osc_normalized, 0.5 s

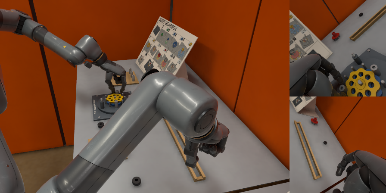R 479 -441 162, 0 0 -100, 96 28 0, 15, tips 17 24 108, 26 68 109, 6 44 75, -13 40 67. L 527 119 56, 1 -1 -100, -91 41 -1, 9, tips 17 -29 124, 25 -64 125, 6 -44 73, -13 -40 65. Base. Camera 170 -708 559, 44 73 -52, 86 -51 0

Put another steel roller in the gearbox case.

[0.000, 0.000, 0.000, 0.000, 0.000, 0.000, 0.69, 0.000, 0.000, 0.000, 0.000, 0.000, 0.000, 0.000, 0.000, 0.000, 0.000, 0.000, 0.000, 0.203, 0.176, 0.202, 0.008, 0.011, -0.026, 0.82, 0.000, 0.000, 0.000, 0.000, 0.000, 0.000, 0.000, 0.000, 0.000, 0.000, 0.000, 0.000, 0.000, 0.000, 0.000]
